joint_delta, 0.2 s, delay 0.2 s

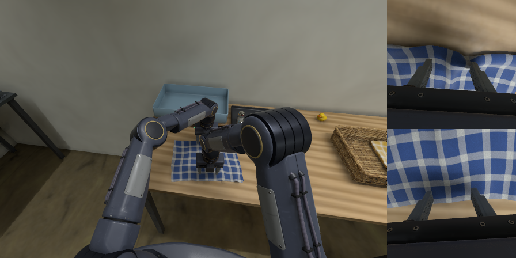R joints -39 56 -19 93 -6 38 25, 471 3 38, 5 0 -100, 12 -99 0, 66. L joints -5 78 32 41 -53 77 40, 648 34 39, 0 0 -100, 12 -99 0, 66. Torso joints 568. Base. Head 8 45. Camera 55 12 724, 70 10 -71, 14 -99 0

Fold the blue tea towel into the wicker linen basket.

R506528505493500479500500 L501520493491499484500500
